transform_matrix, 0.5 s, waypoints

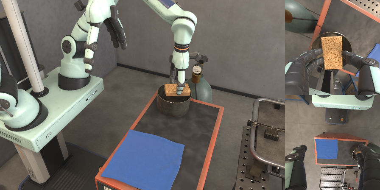R 445 -67 382, 0 0 -100, 0 100 0, 152, tips 0 -92 177, 15 90 178, -15 90 178. L 618 220 132, 0 0 -100, 47 -88 0, 56, tips 0 40 176, 15 -39 178, -15 -39 178. Camera 827 -612 701, -34 73 -59, 91 42 0
right matrix: -1.000 0.001 0.000 0.445 0.001 1.000 0.001 -0.067 0.000 0.001 -1.000 0.382; gripper: 0.152; thumb: 0.000 -0.092 0.177; index: 0.015 0.090 0.178; middle: -0.015 0.090 0.178
left matrix: 0.883 0.470 0.001 0.618 0.470 -0.883 -0.002 0.220 0.000 0.002 -1.000 0.132; gripper: 0.056; thumb: 0.000 0.040 0.176; index: 0.015 -0.039 0.178; middle: -0.015 -0.039 0.178

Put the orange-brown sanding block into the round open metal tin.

right matrix: -1.000 0.000 0.000 0.444 0.000 1.000 0.001 -0.066 0.000 0.001 -1.000 0.382
left matrix: 0.888 0.460 0.000 0.615 0.460 -0.888 -0.002 0.224 -0.001 0.002 -1.000 0.091; gripper: 0.041; thumb: 0.000 0.020 0.172; index: 0.015 -0.023 0.175; middle: -0.015 -0.023 0.175
